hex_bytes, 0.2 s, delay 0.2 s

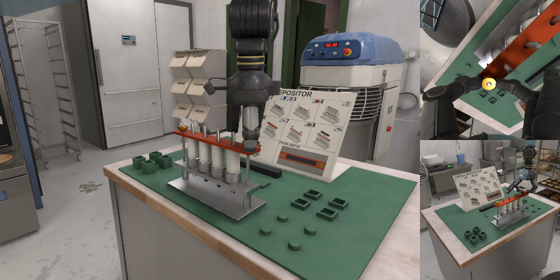R 87 191 598, 0 100 5, 7 -5 100, 24, tips 0 -27 157, 30 115 165, 0 20 159, -30 118 163. Camera 1277, -1 28 96, 100 2 0

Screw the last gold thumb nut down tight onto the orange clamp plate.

7FB8068038027BBD1AF0B8008008008007BF82C8008008008007BD82A
